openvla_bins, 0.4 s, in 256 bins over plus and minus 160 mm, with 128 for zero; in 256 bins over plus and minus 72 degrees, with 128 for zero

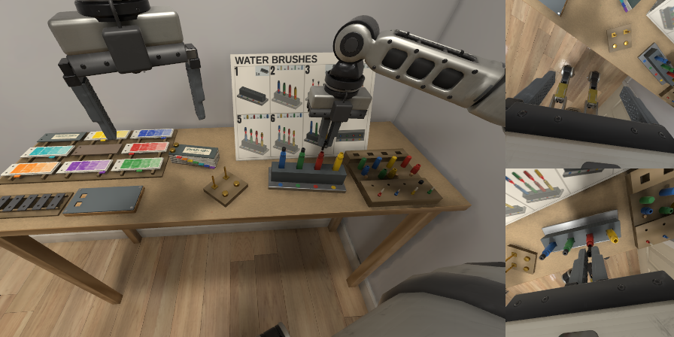R 173 -67 496, 0 71 71, 100 4 -5, 9. L -135 -70 292, 0 71 71, 91 -29 29, 110. Camera 449, 0 -71 -71

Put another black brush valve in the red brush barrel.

128 134 134 128 128 128 1 128 128 128 128 128 128 255
